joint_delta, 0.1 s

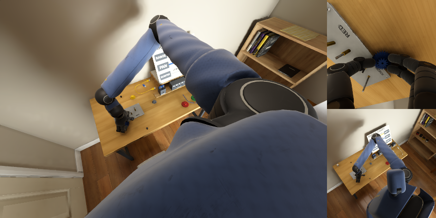R joints 85 25 -117 121 -68 -28 54, 570 -62 15, 16 -1 -99, -63 77 -11, 29, tips 0 -26 158, 15 25 161, -15 25 160. Torso joints 795. Base. Camera 110 -50 796, 40 -35 -85, -65 -76 0

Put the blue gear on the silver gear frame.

R499501500500502499499501t500500500i500500500m500500500 B500500500
